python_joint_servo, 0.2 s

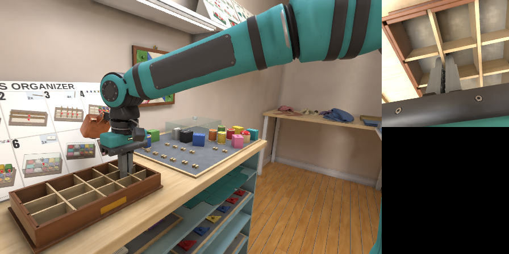R joints 7 2 106 0 72 14, 664 -76 883, 1 0 -100, 37 93 0, 3. Camera 365 355 1136, 27 -94 -22, -96 -28 4
arm.servo_j([0.125, 0.037, 1.842, 0.000, 1.253, 0.251])
arm.gripper.move(0.003)

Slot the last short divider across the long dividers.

arm.servo_j([0.124, 0.039, 1.844, 0.000, 1.253, 0.251])
arm.gripper.move(0.000)
